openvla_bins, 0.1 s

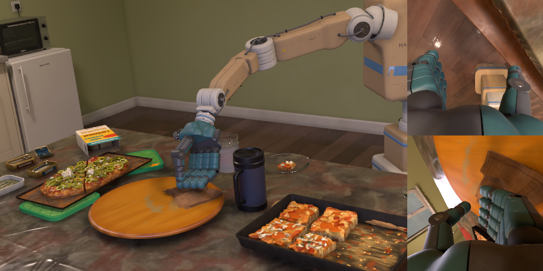R -49 124 1653, -27 89 -37, 63 46 63, 20, tips 0 -24 180, 43 21 184, 14 21 184, -14 21 184, -43 21 184. L 1134 48 1548, 9 94 33, -99 13 -10, 156, tips 0 97 180, 43 -93 183, 14 -93 183, -14 -93 183, -43 -93 183. Camera 728, -9 -95 -31

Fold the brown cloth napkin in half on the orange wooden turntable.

128 131 129 128 128 128 33 128 128 128 128 128 128 128 128 128 128 128 128 128 128 128 128 128 128 128 128 128 255 128 128 128 128 128 128 128 128 128 128 128 128 128 128 128
